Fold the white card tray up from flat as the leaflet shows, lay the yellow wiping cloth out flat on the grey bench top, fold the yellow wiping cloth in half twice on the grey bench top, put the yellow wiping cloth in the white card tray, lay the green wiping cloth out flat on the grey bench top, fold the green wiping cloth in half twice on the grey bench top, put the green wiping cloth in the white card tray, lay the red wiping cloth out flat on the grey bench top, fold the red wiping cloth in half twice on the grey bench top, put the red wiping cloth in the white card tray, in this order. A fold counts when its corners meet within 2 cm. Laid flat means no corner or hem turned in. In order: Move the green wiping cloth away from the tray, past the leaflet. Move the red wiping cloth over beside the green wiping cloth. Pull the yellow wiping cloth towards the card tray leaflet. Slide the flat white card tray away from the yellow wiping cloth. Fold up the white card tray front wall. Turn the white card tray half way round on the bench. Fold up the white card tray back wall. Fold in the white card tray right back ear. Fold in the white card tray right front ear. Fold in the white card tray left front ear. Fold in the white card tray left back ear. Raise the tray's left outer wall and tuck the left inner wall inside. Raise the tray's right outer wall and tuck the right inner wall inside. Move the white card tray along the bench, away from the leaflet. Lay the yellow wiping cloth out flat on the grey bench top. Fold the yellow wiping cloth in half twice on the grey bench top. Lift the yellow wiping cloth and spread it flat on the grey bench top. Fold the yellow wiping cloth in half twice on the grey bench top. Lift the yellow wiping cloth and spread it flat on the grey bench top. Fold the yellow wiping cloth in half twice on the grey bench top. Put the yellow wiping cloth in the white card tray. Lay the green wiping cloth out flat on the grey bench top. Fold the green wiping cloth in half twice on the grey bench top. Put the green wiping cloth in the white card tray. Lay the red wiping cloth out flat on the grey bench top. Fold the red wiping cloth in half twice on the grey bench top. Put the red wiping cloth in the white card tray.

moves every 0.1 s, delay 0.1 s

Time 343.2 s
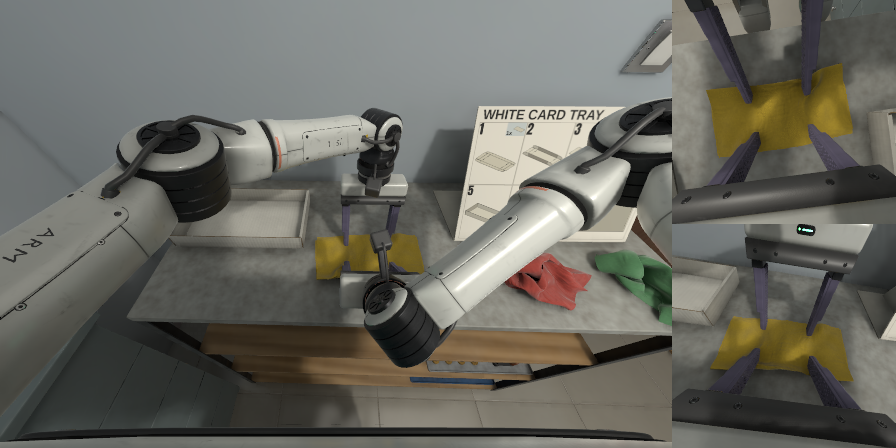C549 R521609312504571571600499496088e579530298 L523614329500598482400500502088e461535297 E500549

R500503500500500500490 L500503500500500500490
R500503500499500500490 L500503500499500500490
hold
hold
hold
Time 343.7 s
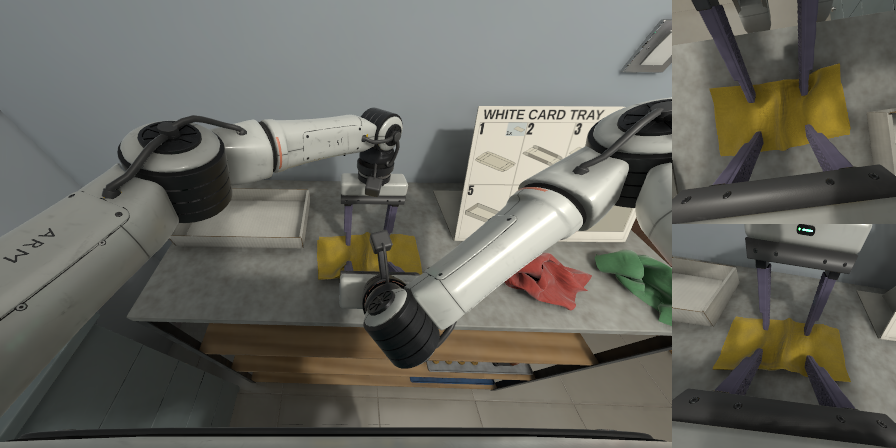C549 R521609312504571571600499496078e579530298 L523614329500598482400500502078e462535297 E500549

R500503500499500500492 L499503500500500500492
hold
hold
hold
hold
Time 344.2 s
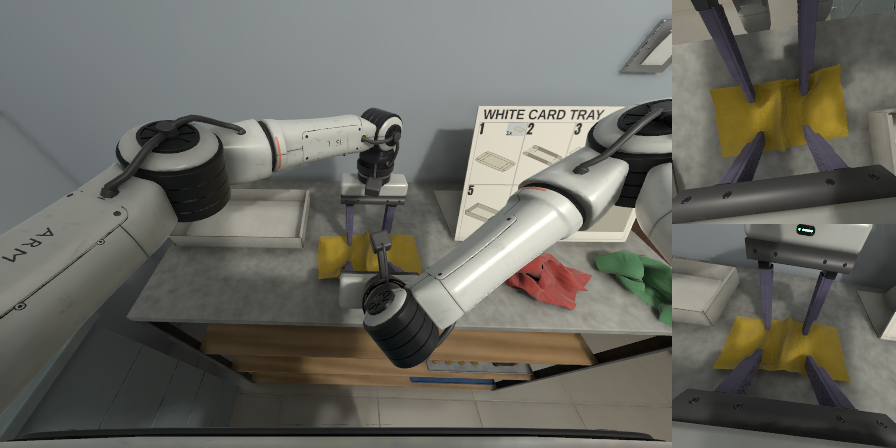C549 R521609312504571571600499496073e579530298 L523614329500598482400500502070e461535297 E500549

hold
R500503500499500500491 L500503500499500500492
hold
L499503500500500500500
hold
